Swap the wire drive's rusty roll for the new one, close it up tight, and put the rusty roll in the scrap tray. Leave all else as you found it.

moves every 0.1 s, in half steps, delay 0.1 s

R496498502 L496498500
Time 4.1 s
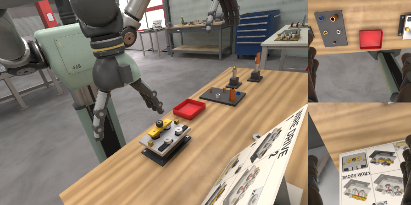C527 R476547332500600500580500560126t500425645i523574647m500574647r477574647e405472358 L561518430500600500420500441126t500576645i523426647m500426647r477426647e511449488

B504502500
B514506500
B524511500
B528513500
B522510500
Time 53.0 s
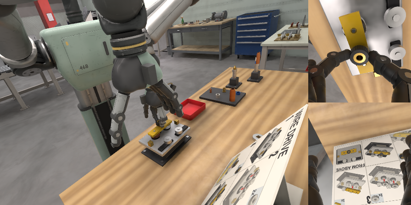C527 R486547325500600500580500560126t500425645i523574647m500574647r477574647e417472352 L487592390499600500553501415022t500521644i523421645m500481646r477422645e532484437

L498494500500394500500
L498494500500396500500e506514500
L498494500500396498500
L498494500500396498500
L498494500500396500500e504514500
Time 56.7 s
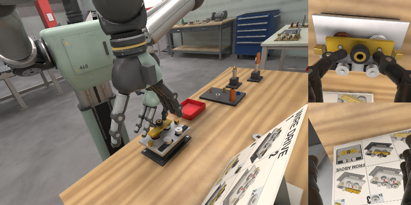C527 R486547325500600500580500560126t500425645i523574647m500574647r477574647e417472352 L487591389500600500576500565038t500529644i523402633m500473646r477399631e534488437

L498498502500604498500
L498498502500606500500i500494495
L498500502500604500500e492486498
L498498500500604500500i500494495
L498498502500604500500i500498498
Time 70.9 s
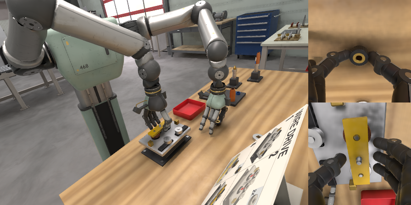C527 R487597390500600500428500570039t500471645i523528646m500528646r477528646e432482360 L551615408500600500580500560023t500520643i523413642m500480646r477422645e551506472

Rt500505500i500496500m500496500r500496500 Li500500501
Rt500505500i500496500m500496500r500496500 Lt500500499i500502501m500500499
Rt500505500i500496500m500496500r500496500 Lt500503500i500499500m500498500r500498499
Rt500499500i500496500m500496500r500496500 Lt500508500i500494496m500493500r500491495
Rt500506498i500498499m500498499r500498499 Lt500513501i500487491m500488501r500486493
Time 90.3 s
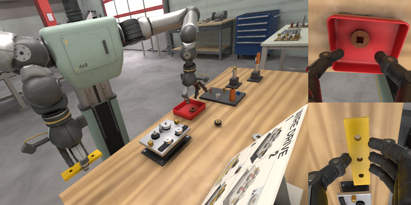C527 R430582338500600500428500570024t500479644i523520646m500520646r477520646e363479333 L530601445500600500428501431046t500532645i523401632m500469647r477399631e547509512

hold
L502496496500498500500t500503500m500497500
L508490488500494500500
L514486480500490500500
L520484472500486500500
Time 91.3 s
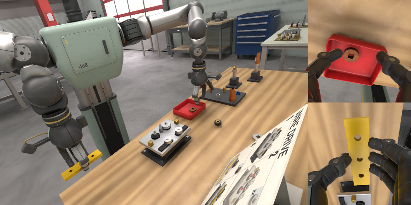C527 R430582338500600500428500570024t500479644i523520646m500520646r477520646e363479333 L540597432500600500445500417051t500535645i523398629m500466647r477399631e550504501

L548500436500466498500
L550500434500466498500
L548502434500466498500
L546502436498466498500e498492428
L546500436498466500500e496494430
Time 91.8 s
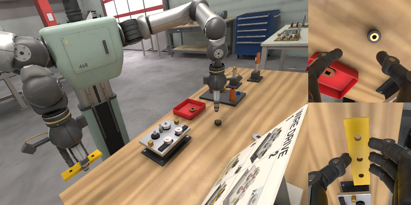C527 R430582338500600500428500570024t500479644i523520646m500520646r477520646e363479333 L553598414500600501474501404051t500535645i523398629m500466647r477399631e551503483

L548498434498466500500
L546500436500466498500
L546502436500466498500
L546502436500468498500
L544506438500470498500
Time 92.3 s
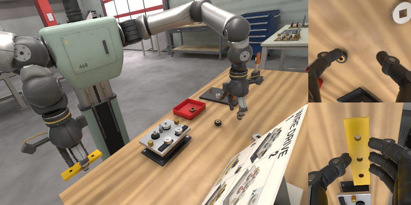C527 R430582338500600500428500570024t500479644i523520646m500520646r477520646e363479333 L567598396499600500506501400051t500535645i523398629m500466647r477399631e549503463

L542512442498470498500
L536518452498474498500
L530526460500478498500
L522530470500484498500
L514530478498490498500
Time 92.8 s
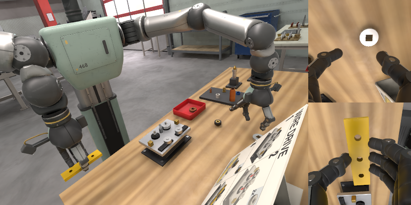C527 R430582338500600500428500570024t500479644i523520646m500520646r477520646e363479333 L578603381499600501531501405051t500535645i523398629m500466647r477399631e542509442

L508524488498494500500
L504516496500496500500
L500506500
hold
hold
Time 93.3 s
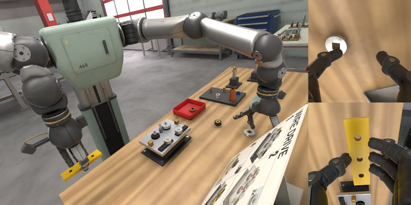C527 R430582338500600500428500570024t500479644i523520646m500520646r477520646e363479333 L580609377499600500537501407051t500535645i523398629m500466647r477399631e537515434

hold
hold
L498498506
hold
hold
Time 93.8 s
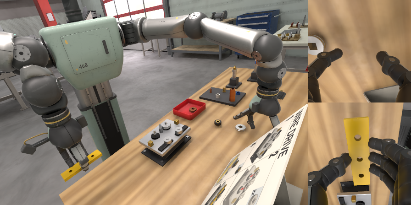C527 R430582338500600500428500570024t500479644i523520646m500520646r477520646e363479333 L581609377499600500537501407051t500535645i523398629m500466647r477399631e537515434

hold
L492498514
L488498524500502500500
L482498536500504500500
L476500546500506500500
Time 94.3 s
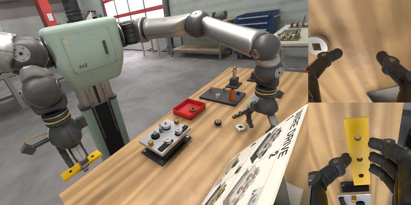C527 R430582338500600500428500570024t500479644i523520646m500520646r477520646e363479333 L580609380500600500536500407051t500535645i523398629m500466647r477399631e540514439

L472500554498508500500
L470500556500508500500
L474502548500508500500
L478506540
L484508526500504502500
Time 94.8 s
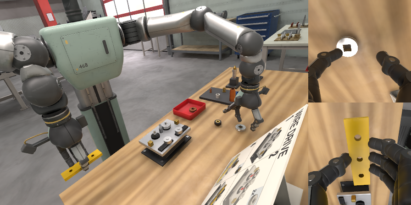C527 R430582338500600500428500570024t500479644i523520646m500520646r477520646e363479333 L573610393500600500530500405051t500535645i523398629m500466647r477399631e548511457

L490510516
L494508508
L496506504
hold
L498498502
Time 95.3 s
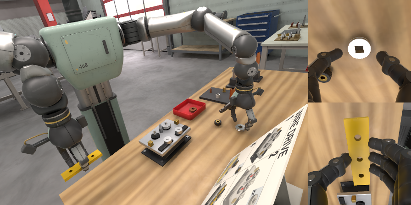C527 R430582338500600500428500570024t500479644i523520646m500520646r477520646e363479333 L571612396499600500528500404051t500535645i523398629m500466647r477399631e549512462

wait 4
L498498500
hold
L498498500
hold
hold
L498502502t500499500m500502500r500498498
Rr500482493 L498506502t500497500i500501501m500506499r500499499
L498508504t500499500i500499500m500501500r500498498
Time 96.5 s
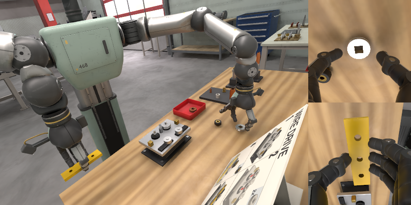C527 R430582338500600500428500570024t500479644i523520646m500520646r477520646e363479333 L571612396499600500528500404051t500535645i523398629m500466647r477399631e549512461

L500510504r500497497
L500510502
L498510502
L496510502
L498508502
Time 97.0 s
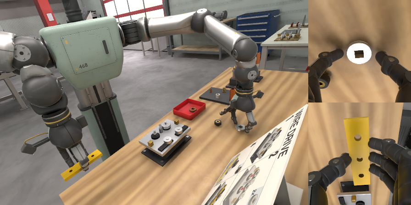C527 R430582338500600500428500570024t500479644i523520646m500520646r477520646e363479333 L571616396499600500528500404048t500534645i523398630m500468647r477400631e549514461

L498504502
hold
L498500502
hold
Lt500499500i500499499m500501500r500498498
Lt500495500m500505500
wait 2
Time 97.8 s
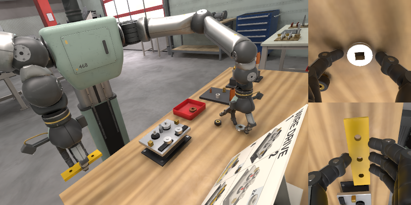C527 R430582338500600500428500570024t500479644i523520646m500520646r477520646e363479333 L571617397499600500528500404047t500533645i523399630m500468646r477400632e549515461

Lt500495500m500505500
hold
Lt500495500m500504500
Lt500499500m500501500
Lt500488496i500501500m500519494r500499499
Lt500476491i500503503m500537484r500501501
